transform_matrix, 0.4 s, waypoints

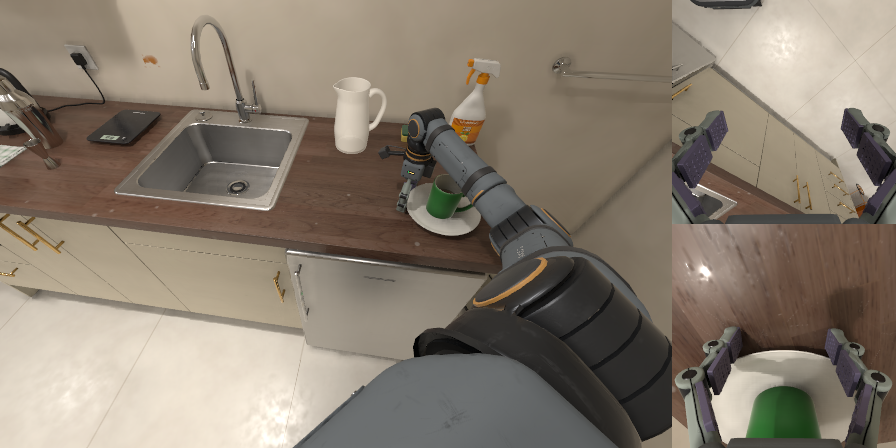R 460 -556 11, 0 0 -100, 43 -90 0, 82. L 403 337 256, 0 0 -100, 0 100 0, 106. Camera 116 -47 574, 52 -39 -76, -60 -80 0
right matrix: 0.901 0.435 0.003 0.460 0.435 -0.901 -0.001 -0.556 0.002 0.002 -1.000 0.011; gripper: 0.082
left matrix: -1.000 0.000 -0.002 0.403 0.000 1.000 0.001 0.337 0.002 0.001 -1.000 0.256; gripper: 0.106

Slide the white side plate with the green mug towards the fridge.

right matrix: 0.900 0.435 0.003 0.471 0.435 -0.900 -0.001 -0.552 0.002 0.002 -1.000 0.013
left matrix: -1.000 0.000 -0.001 0.402 0.000 1.000 0.000 0.337 0.001 0.000 -1.000 0.257
